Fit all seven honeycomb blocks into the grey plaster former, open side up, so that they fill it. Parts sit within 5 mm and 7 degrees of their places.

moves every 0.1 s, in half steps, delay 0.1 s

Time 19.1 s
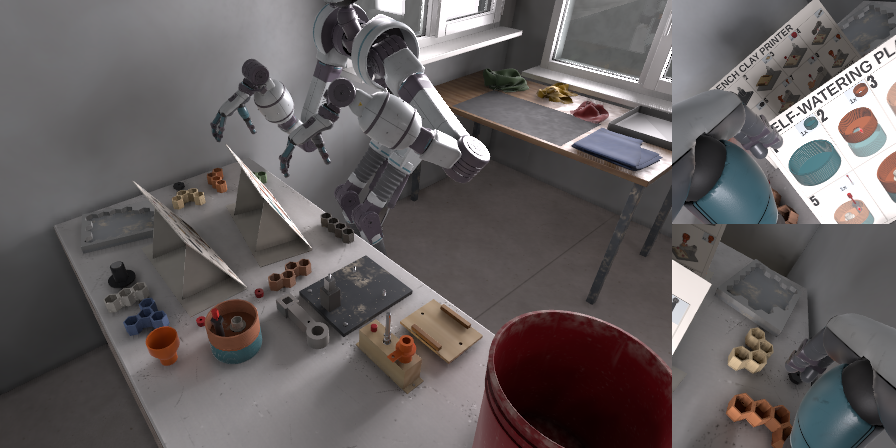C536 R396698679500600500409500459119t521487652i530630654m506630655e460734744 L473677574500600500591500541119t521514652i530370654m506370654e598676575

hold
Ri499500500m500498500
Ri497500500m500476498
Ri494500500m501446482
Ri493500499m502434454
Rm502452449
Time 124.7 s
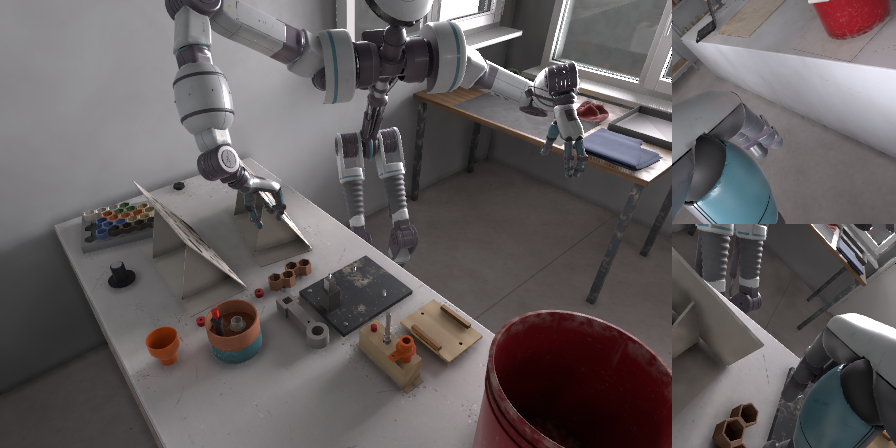C536 R448705531510598486580500560026t522526653i522590654m509554593e403563584 L670677573500600500480500598119t521514652i530370654m506370654e696676695

R539604490496502498500e493574444
R532602492
R528594493498502498500
R522578493
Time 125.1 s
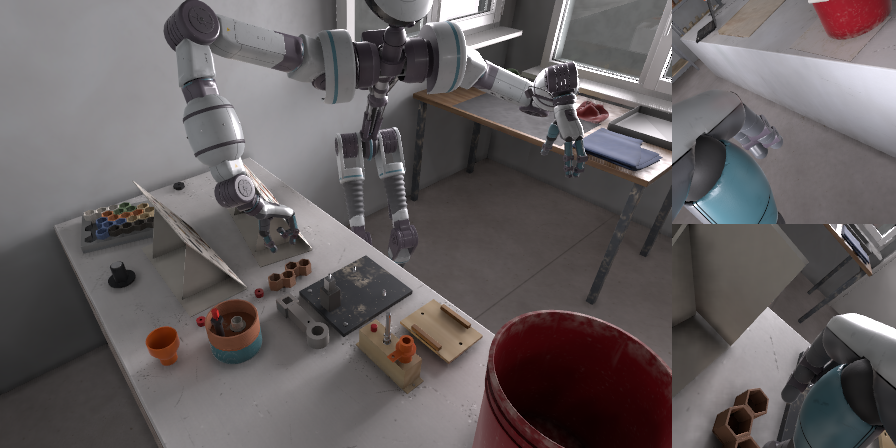C536 R456725529511598485581500559026t522526653i522590654m509554593e403578572 L670677572500600500480500598119t521514652i530370654m506370654e697676695

R516562497
R510540498
R504518500498502500500
hold
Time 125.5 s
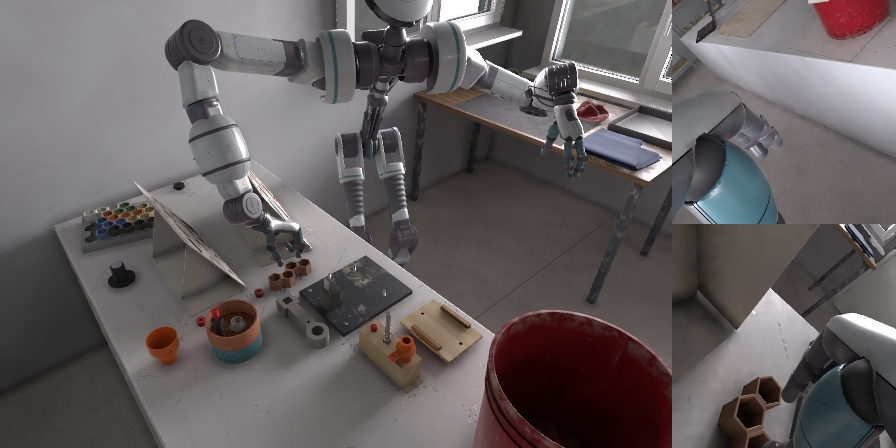C536 R459734528511598485581500558026t522526653i522590654m509554593e403586568 L670677572500600500480500598119t521514652i530370654m506370654e697676695

hold
hold
R498508498t500495500i500505500
R496518498t500492500i500508500
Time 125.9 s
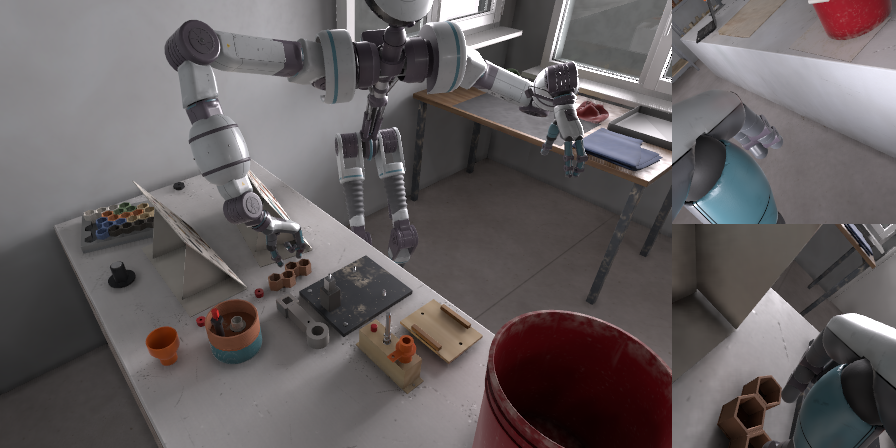C536 R459734528511598484581500558027t522525653i522591654m509554593e403586568 L670677573500600500480500598119t521514652i530370654m506370654e696676695

R496522500t500489500i500511500
R496520500t500489500i500511500
R496520500t500488500i500511500
R498520500t500490500i500509500
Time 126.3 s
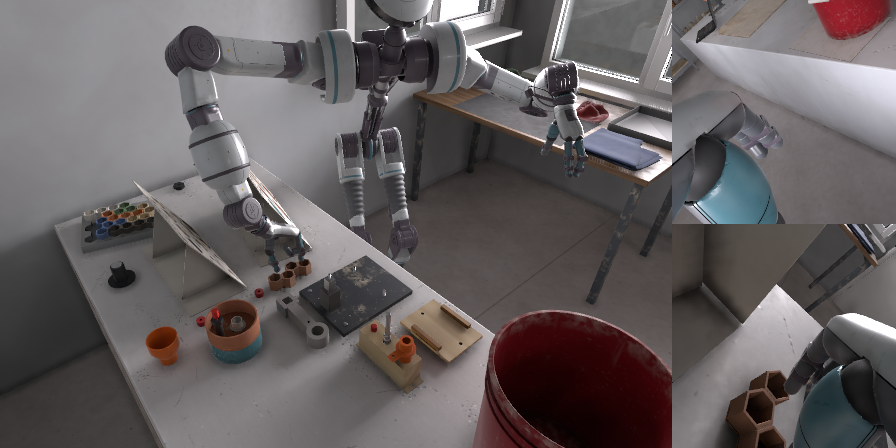C536 R458739528511598484581500558048t522512653i522605655m509554593e402590567 L670677573500600500480500598119t521514652i530370654m506370654e696676695

R498522500
R500526500
R500528500
R500526498
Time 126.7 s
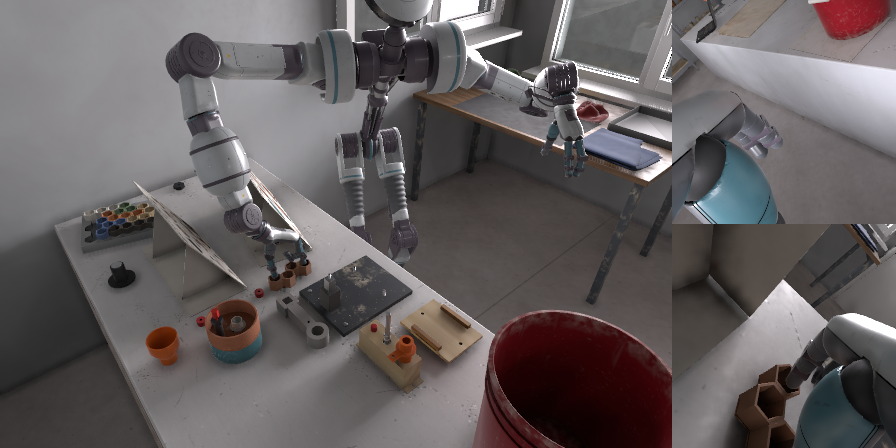C536 R458744528511598484581500558056t522505653i522610655m509554593e403594565 L670677573500600500480500598119t521514652i530370654m506370654e697676695

R500520498
R502514500
R502508502
hold
